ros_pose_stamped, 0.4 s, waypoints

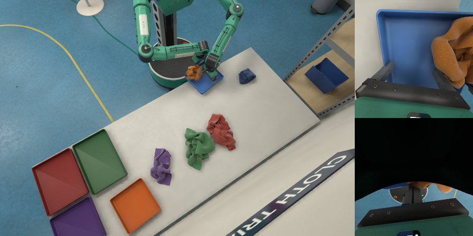R 518 -86 804, -16 -3 -99, 13 -99 1, 2. L 665 -85 797, 1 0 -100, -100 1 -1, 108. Base. Camera 1210 -664 2015, -31 17 -94, 52 85 -1
right_pose: {position: {x: 0.5182, y: -0.0856, z: 0.8036}, orientation: {x: 0.995, y: 0.063, z: -0.079, w: 0.008}}
right_gripper: {position: 0.0017}
left_pose: {position: {x: 0.6646, y: -0.0849, z: 0.7970}, orientation: {x: -0.703, y: 0.711, z: -0.006, w: 0.002}}
left_gripper: {position: 0.1078}
base: {forward: 0.0000, left: 0.0000, turn_left: 0.000}

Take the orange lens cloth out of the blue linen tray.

right_pose: {position: {x: 0.5125, y: -0.0853, z: 0.8026}, orientation: {x: 0.997, y: 0.069, z: -0.046, w: 0.004}}
right_gripper: {position: 0.0000}
left_pose: {position: {x: 0.6694, y: -0.0826, z: 0.7814}, orientation: {x: -0.709, y: 0.704, z: -0.026, w: 0.024}}
left_gripper: {position: 0.1079}
base: {forward: -0.0001, left: 0.0000, turn_left: 0.000}
